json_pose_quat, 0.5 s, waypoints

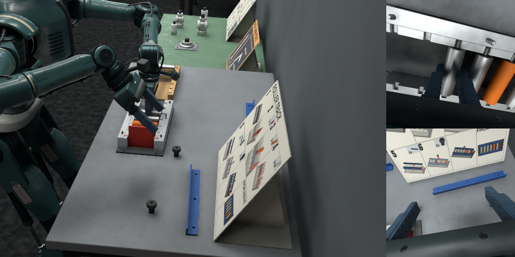R 475 -328 218, 68 0 -73, 0 -100 1, 110. L 405 21 48, 0 0 -100, 0 -100 0, 24. Base. Camera 634 -1520 858, -4 87 -49, 100 8 5
{"right": {"position": [0.475, -0.328, 0.218], "rotation": [0.002, 0.930, 0.003, 0.367], "gripper": 0.110}, "left": {"position": [0.405, 0.021, 0.048], "rotation": [0.000, -1.000, -0.002, 0.001], "gripper": 0.024}, "base": [0.000, 0.000, 0.000]}

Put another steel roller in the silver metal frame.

{"left": {"position": [0.404, 0.021, 0.049], "gripper": 0.039}}
